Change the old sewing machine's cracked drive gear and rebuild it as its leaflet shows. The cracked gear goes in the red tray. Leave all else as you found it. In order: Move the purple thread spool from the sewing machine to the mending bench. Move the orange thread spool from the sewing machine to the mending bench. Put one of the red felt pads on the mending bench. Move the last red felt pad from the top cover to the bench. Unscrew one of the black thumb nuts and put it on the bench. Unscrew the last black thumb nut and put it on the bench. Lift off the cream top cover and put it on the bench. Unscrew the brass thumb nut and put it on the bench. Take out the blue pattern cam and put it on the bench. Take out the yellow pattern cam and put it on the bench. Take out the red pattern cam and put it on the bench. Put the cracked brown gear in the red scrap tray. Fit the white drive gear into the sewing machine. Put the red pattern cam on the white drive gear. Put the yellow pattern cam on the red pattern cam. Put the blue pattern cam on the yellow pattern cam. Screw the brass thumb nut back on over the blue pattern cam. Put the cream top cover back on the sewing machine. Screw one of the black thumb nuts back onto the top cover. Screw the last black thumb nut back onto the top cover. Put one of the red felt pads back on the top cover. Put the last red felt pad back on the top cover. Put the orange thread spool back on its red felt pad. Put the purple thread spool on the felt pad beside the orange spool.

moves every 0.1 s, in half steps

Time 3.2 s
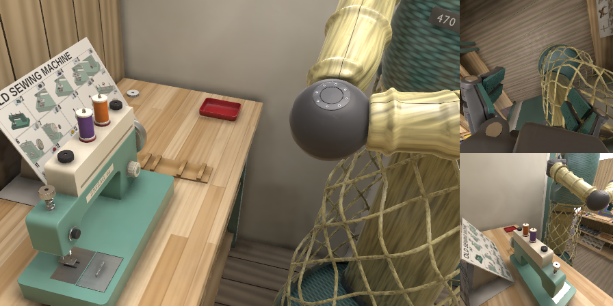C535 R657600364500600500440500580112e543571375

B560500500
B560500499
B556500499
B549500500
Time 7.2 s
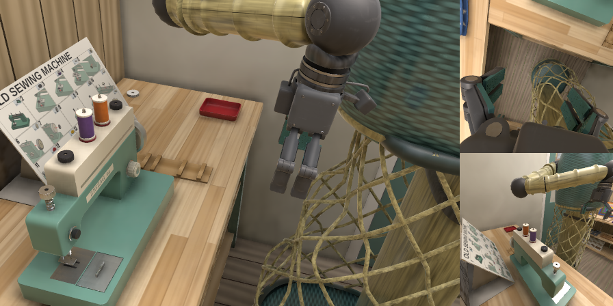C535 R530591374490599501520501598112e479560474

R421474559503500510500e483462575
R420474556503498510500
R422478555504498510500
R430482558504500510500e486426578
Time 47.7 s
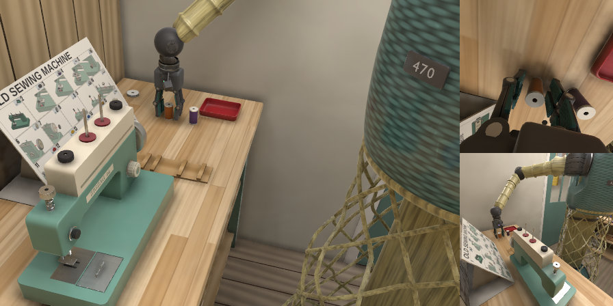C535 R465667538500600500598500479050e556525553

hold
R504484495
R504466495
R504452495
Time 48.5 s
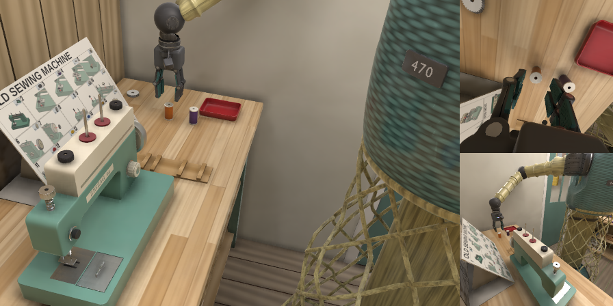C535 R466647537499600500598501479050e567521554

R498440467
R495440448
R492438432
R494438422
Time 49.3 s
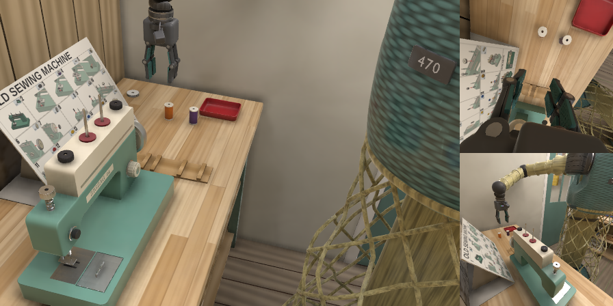C535 R464618508499600501598501479050e569518554

R493440424
R493440424
R491442425
R490442427
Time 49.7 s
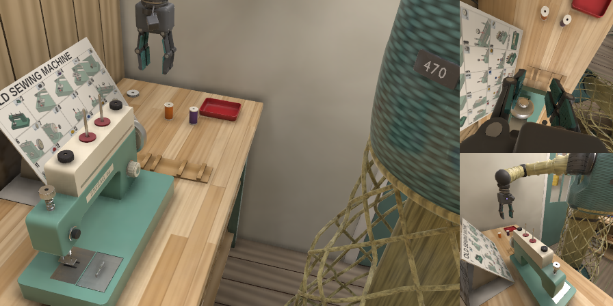C535 R463604491499600501598501479050e563519553

R489444429
R489448425
R488454422
R481464417
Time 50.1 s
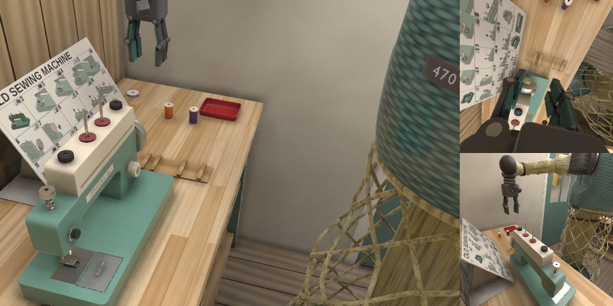C535 R461592473500600501598501479050e552520552

R474474419
R472482414
R472484407
R473488399
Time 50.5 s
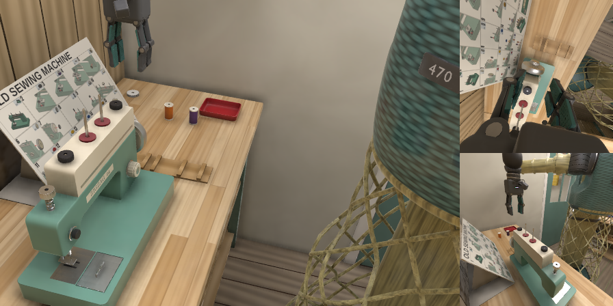C535 R454588454500600500598500479050e532519548

R472494396
R474496402
R478498409e419500461
R480502425
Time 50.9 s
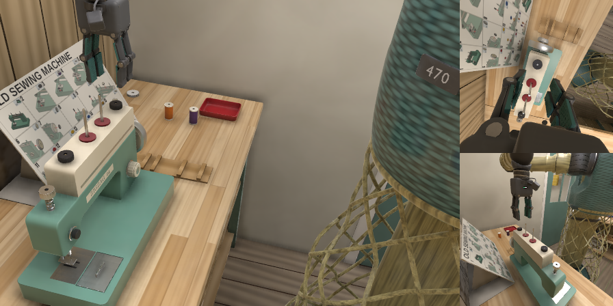C535 R449588434500600501598500479050e509518538

R482508441
R487522463
R492536482
R494542498e495512496
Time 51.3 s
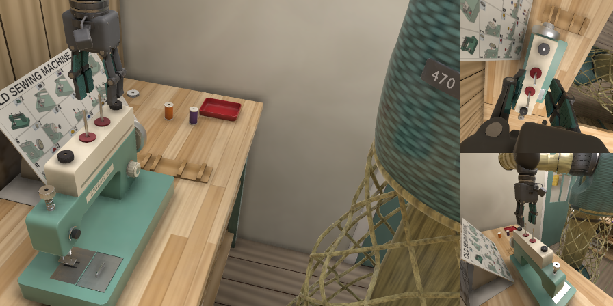C535 R446593426500600501598500479050e500517532

R499542504
R502534501499500502500
R504522495
R505512493
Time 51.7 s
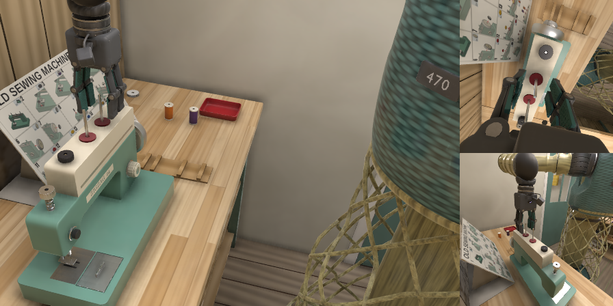C535 R446601426500600500598500479050e499519531

hold
hold
hold
hold
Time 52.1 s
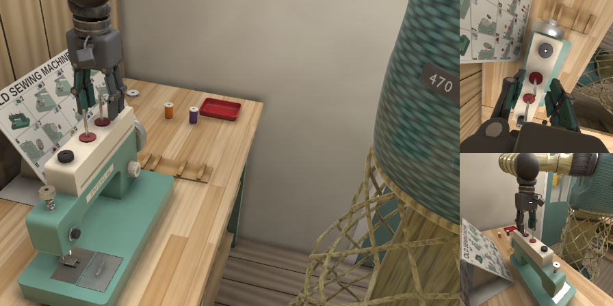C535 R446601426499600500598501479050e499519531

hold
R500500500
R499498502
R499496502
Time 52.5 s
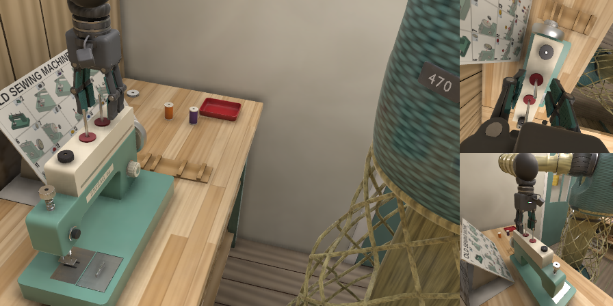C535 R446601427500600500598500479050e499519532

hold
hold
hold
R501510498500500500497e495488496
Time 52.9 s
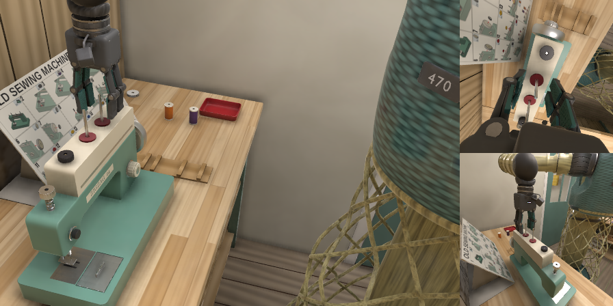C535 R446601427500600500598500479050e499519532

R501520498500500500494
R501524498
R501524498
R500518500
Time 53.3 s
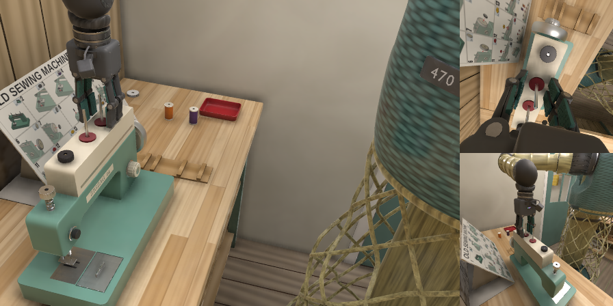C535 R446606427500600500598500479044e498518531

R501514498500500500497
hold
hold
hold
hold
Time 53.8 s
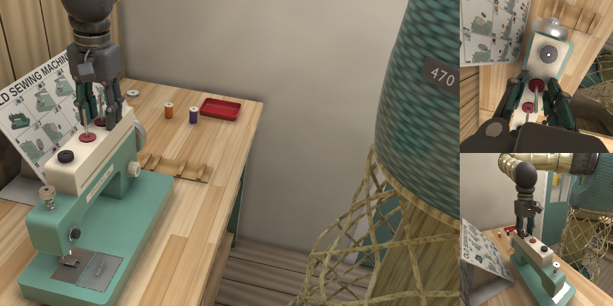C535 R446607427500600500598500479041e497518530

R501500498500500500483
hold
R500500500
hold
hold
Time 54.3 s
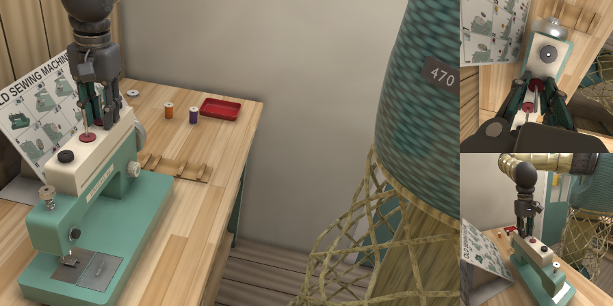C535 R446607427500600500598500479029e498518530

hold
R500490500
R500480500
R500472500
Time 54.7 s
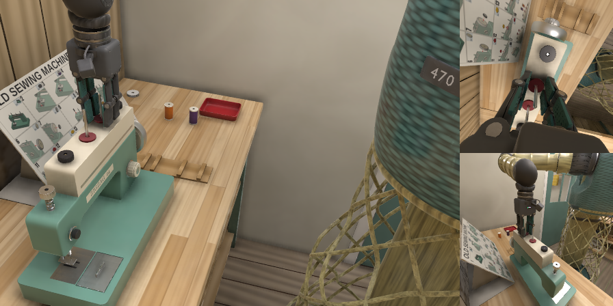C535 R446605427500600500598500479029e498518531

R498468499
R498468499
R498468499
R500466500
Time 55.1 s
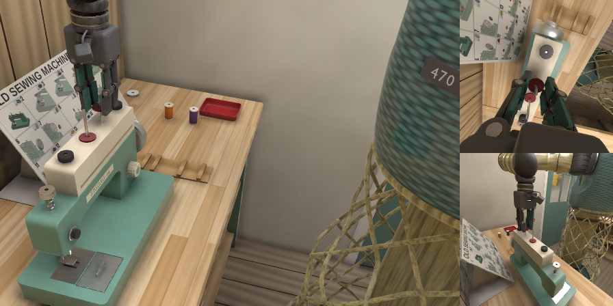C535 R446598427500600500598500479029e499517532

R500466500
R500466500
R500468500
R500470500
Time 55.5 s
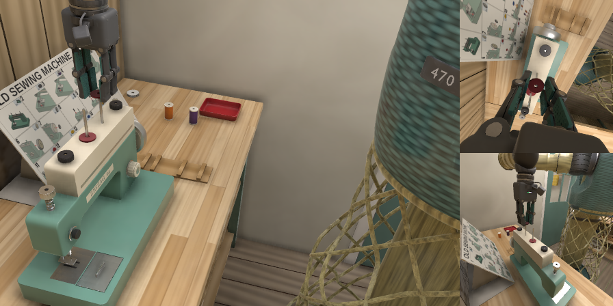C535 R446591427500600500598500479029e500517532

R500476500
R503486499
hold
hold
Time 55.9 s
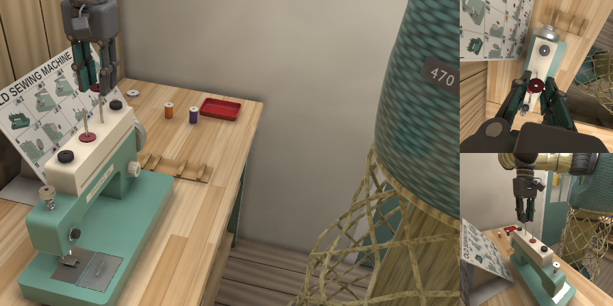C535 R446588427500600500598500479029e501516533

hold
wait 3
R501498496
hold
hold
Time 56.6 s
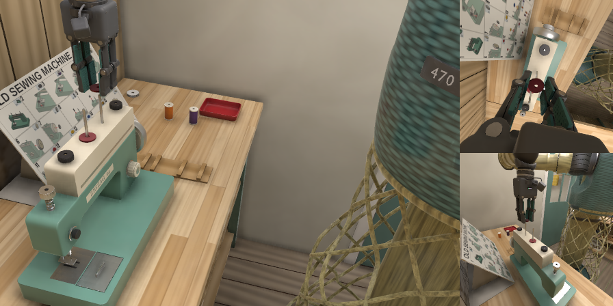C535 R446588426500600500598500479029e501516533

hold
R507498514
R512498529
R517498543
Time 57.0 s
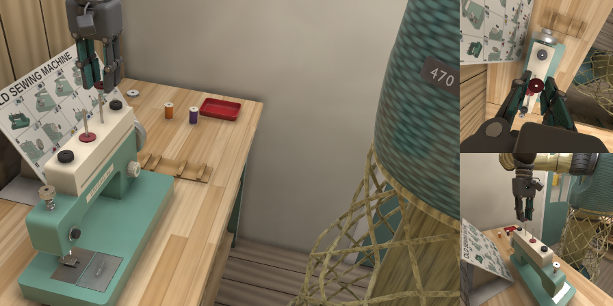C535 R447588431500600500598500479029e504517535

R521500556
R524500565
R526500575
R527500584
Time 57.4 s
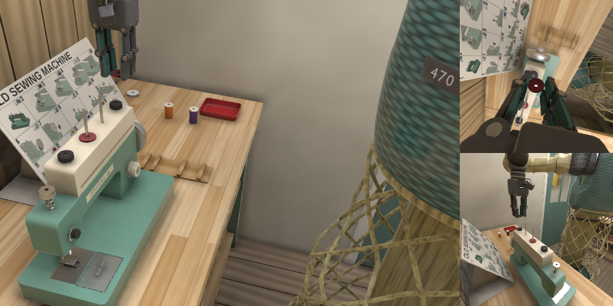C535 R452588447500600500598500479029e520520543

R527502588e596508536
R525506589
R523512589
R522524586
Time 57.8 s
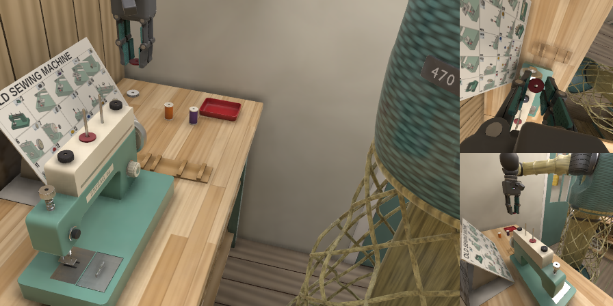C535 R457590467500600499598500479029e541522550

R523534584
R520546579
R516556573
R510564566e541494505
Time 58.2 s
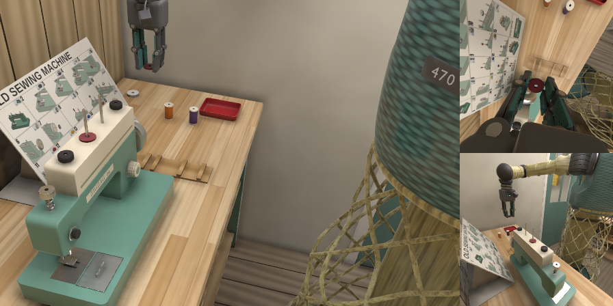C535 R461602484500600500598500479029e556523553

R504568562
R504570562
R505568562
R507568563
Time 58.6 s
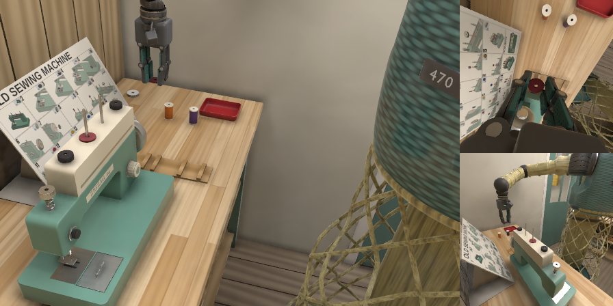C535 R462618498501600500598499479029e562522553

R505568562
R504570562
R504570560
R508568557
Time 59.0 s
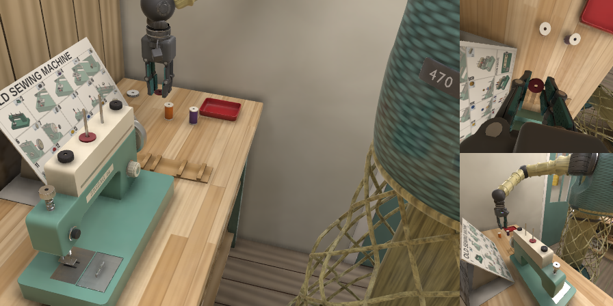C535 R463634512500600500598499479029e563523553

R508564550
R507558542
R507554531
R505550519
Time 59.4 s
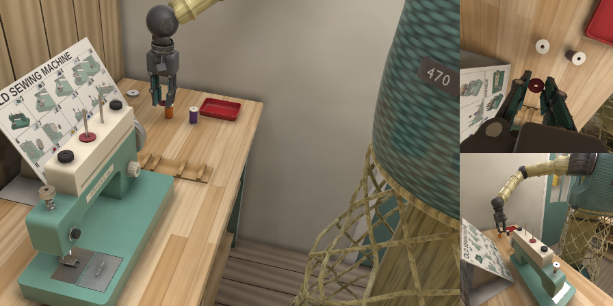C535 R464648522500600500598500479029e561524553

R502548512
R500546506
R500548500
R501548496
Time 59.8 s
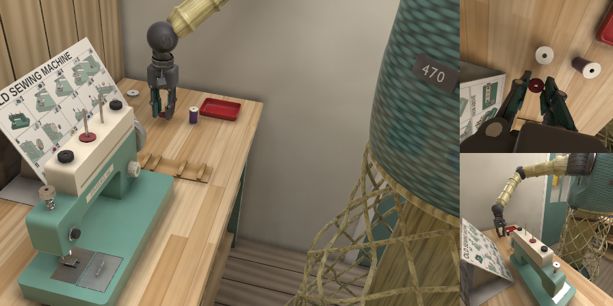C535 R463659524500600500598500479029e555526552

R502544494
R505534493
R505524493
R505512493
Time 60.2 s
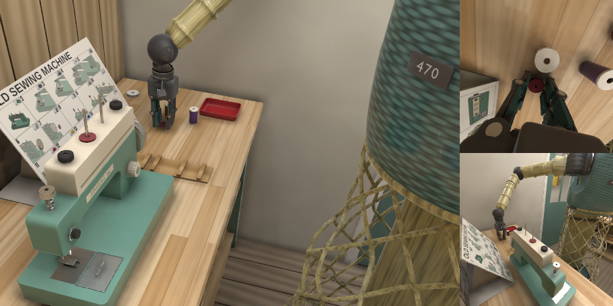C535 R463667524500600500598500479029e549526552

hold
hold
hold
hold
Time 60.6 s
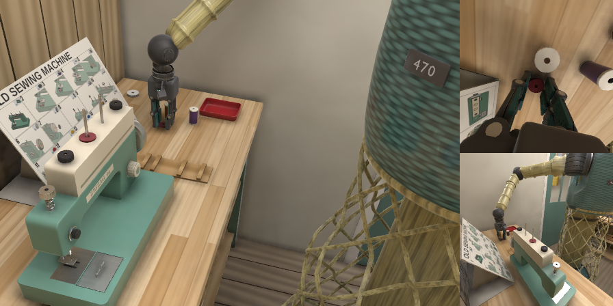C535 R463667524500600500598500479029e550526552

hold
R505500493
R506500490
hold
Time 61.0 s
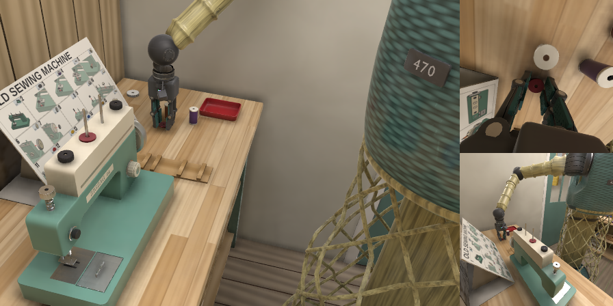C535 R463667523500600500598500479029e550526552

hold
hold
R503506497
R503510497
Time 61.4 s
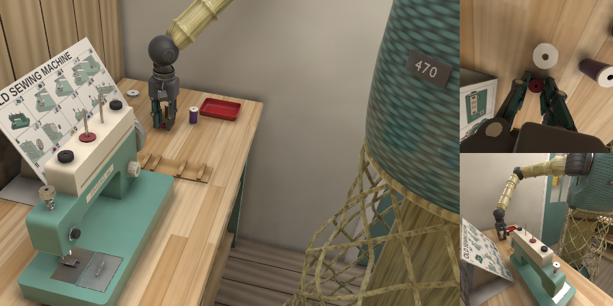C535 R464667523500600500598500479029e550526552

R503510499
R501510498
R501510498
R501510498
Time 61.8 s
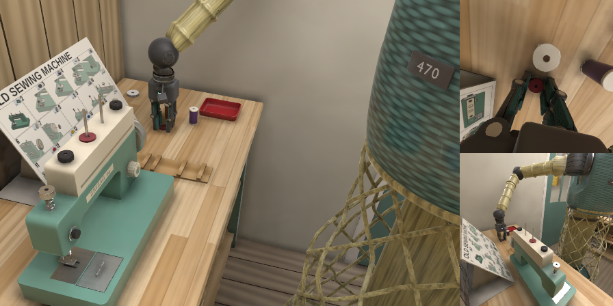C535 R463669523500600500598500479029e548527551

hold
hold
hold
hold
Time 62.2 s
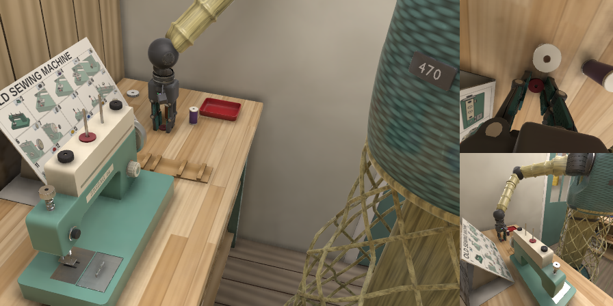C535 R463669523500600500598500479029e547527551

R503502499500500500515
R503502499500500500513
hold
hold
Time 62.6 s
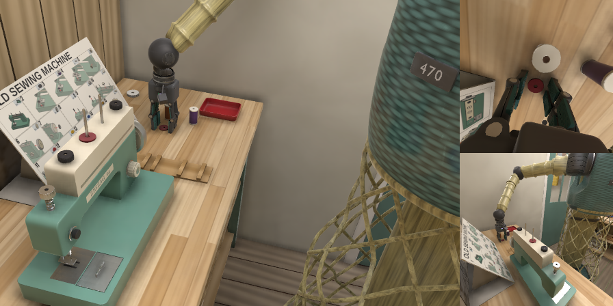C535 R464669523500600500598500479042e547527551

hold
hold
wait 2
R500504500
hold
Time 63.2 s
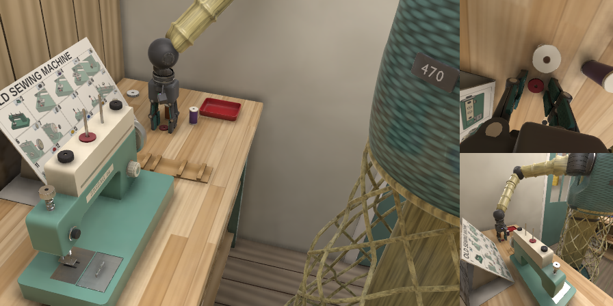C535 R463669523500600500598500479042e546527551

R500504500
R500504500
hold
hold
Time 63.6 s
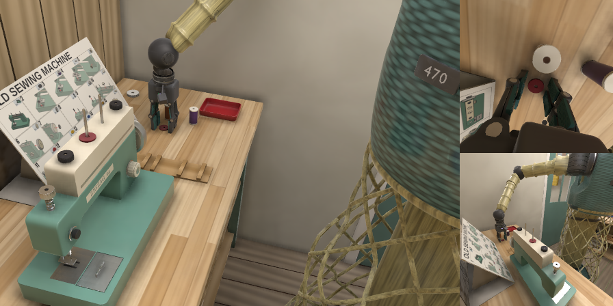C535 R463669523500600500598500479042e546527551

R500492500
R500476500
R502460501
R504448500
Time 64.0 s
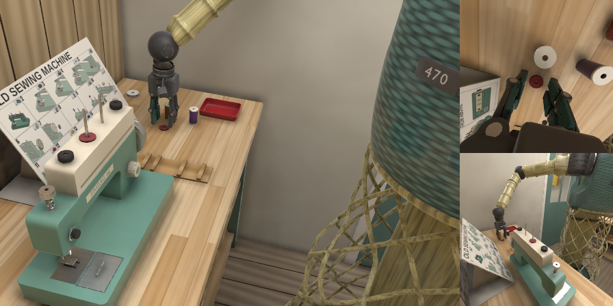C535 R463663523500600500598500479042e550526552

R503440497
R502436494
R501436486
R501436477
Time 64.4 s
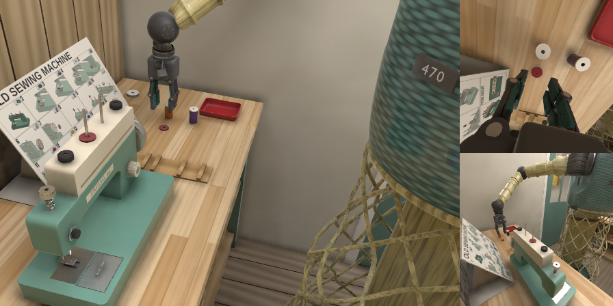C535 R463649522500600500598500479042e560525553

R498434462
R496430449
R496426438
R497426432
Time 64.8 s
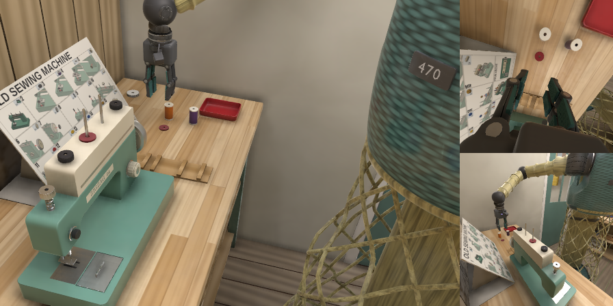C535 R462634512499600500598501479042e564523553

R496426429
R495424431
R494424433
R494426433
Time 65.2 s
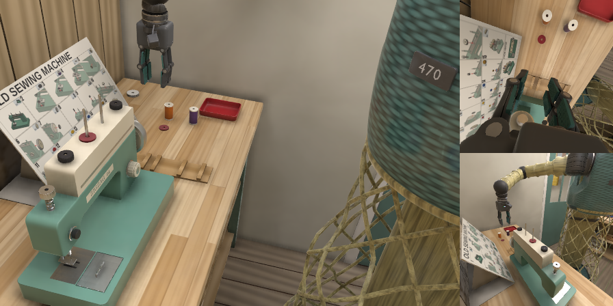C535 R461617498499600500598501479042e563523553

R496428434
R498430435e475496499
R496432434
R492434432
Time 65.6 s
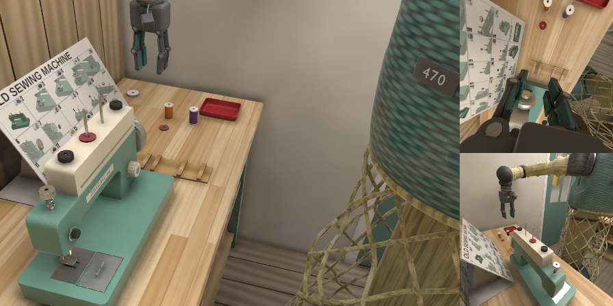C535 R461600484499600500598501479042e559522553

R486440428
R483450424
R478460420
R477470418
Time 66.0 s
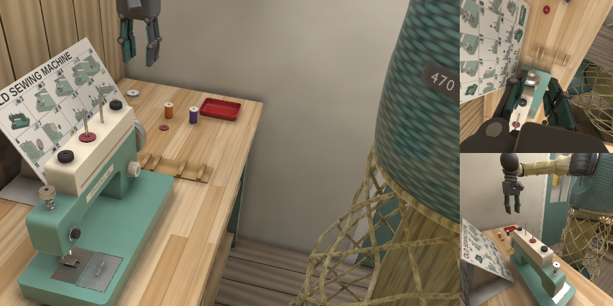C535 R458589465499600500598501479042e545523551

R476484413
R474492408e403484473
R474494404
R473496405
